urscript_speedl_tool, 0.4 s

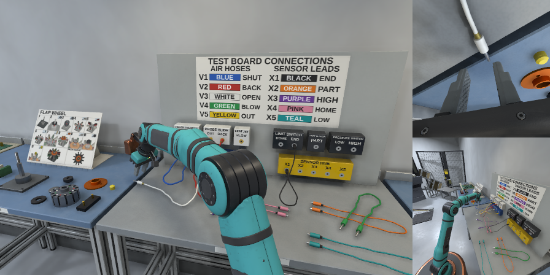R -303 499 994, -36 89 28, -61 1 -79, 32. Base. Camera 563, 0 33 95, 100 1 0

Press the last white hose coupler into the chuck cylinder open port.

speedl(in_tool([0.012, -0.001, 0.026, -0.02, 0.01, -0.02]), a=5)
rq_move(187)
set_base([0.000, 0.000, 0.000])
